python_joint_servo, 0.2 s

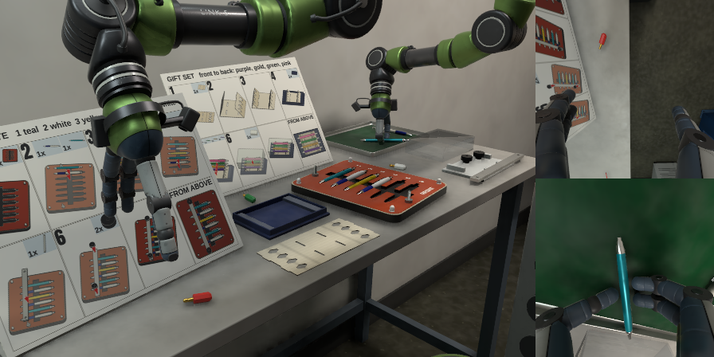R joints -2 12 66 28 -99 63, 483 -174 5, -2 -13 -99, 50 -86 10, 16, tips 0 -16 128, 12 17 131, -12 17 131. L joints 80 38 56 -40 -95 -90, 120 828 187, 0 0 -100, -99 13 0, 126, tips 0 75 145, 12 -74 147, -12 -74 147. Torso joints 816. Base. Camera -395 1100 449, 69 -64 -34, -68 -73 -1
right.servo_j([-0.028, 0.211, 1.155, 0.490, -1.722, 1.097])
right.gripper.move(0.016)
right.move_thumb(0.000, -0.016, 0.128)
right.move_index(0.012, 0.017, 0.131)
right.move_middle(-0.012, 0.017, 0.131)
left.servo_j([1.390, 0.666, 0.972, -0.700, -1.653, -1.575])
left.gripper.move(0.126)
left.move_thumb(0.000, 0.075, 0.145)
left.move_index(0.012, -0.074, 0.147)
left.move_middle(-0.012, -0.074, 0.147)
torso.move(0.816)
base.move(0.000, 0.000, 0.000)

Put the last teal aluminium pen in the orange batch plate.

right.servo_j([-0.028, 0.214, 1.144, 0.487, -1.714, 1.095])
right.gripper.move(0.017)
right.move_thumb(0.000, -0.017, 0.131)
right.move_index(0.012, 0.015, 0.131)
right.move_middle(-0.012, 0.015, 0.131)
left.servo_j([1.388, 0.665, 0.975, -0.701, -1.656, -1.576])
